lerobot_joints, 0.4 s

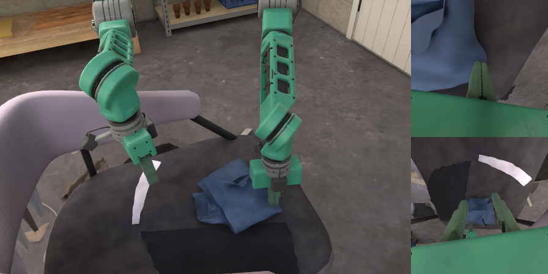R joints -7 15 21 66 139 130 25, 528 -143 623, -4 9 -99, -89 -45 0, 50. L joints -11 8 38 28 23 -83 36, 520 143 458, 6 1 -100, -2 100 0, 0. Torso joints 107. Base. Camera 1064 -16 1171, -76 1 -65, 6 100 -7
{"right_j1.pos": -7.4, "right_j2.pos": 15.0, "right_j3.pos": 20.7, "right_j4.pos": 66.1, "right_j5.pos": 138.6, "right_j6.pos": 130.3, "right_j7.pos": 24.5, "right_grip.pos": 48, "left_j1.pos": -10.6, "left_j2.pos": 7.8, "left_j3.pos": 37.8, "left_j4.pos": 27.9, "left_j5.pos": 22.9, "left_j6.pos": -83.2, "left_j7.pos": 36.1, "left_grip.pos": 0, "t1.pos": 106.5, "forward.pos": 0.0, "left.pos": 0.0, "turn_left.pos": 0.0}

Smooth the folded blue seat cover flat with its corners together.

{"right_j1.pos": -7.3, "right_j2.pos": 15.1, "right_j3.pos": 20.7, "right_j4.pos": 66.1, "right_j5.pos": 138.6, "right_j6.pos": 130.4, "right_j7.pos": 24.4, "right_grip.pos": 48, "left_j1.pos": -10.6, "left_j2.pos": 8.8, "left_j3.pos": 36.3, "left_j4.pos": 27.1, "left_j5.pos": 22.4, "left_j6.pos": -81.8, "left_j7.pos": 35.7, "left_grip.pos": 0, "t1.pos": 106.1, "forward.pos": 0.1, "left.pos": 0.1, "turn_left.pos": 0.0}
